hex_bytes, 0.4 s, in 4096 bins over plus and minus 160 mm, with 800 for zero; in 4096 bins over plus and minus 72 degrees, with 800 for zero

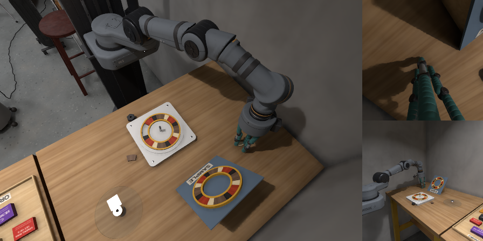R 251 661 240, 3 99 -15, -77 -8 -64, 26. Base. Camera 681, 2 89 46, 100 -2 0

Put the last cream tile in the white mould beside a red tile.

7AE8B95B380180C837D40800800800
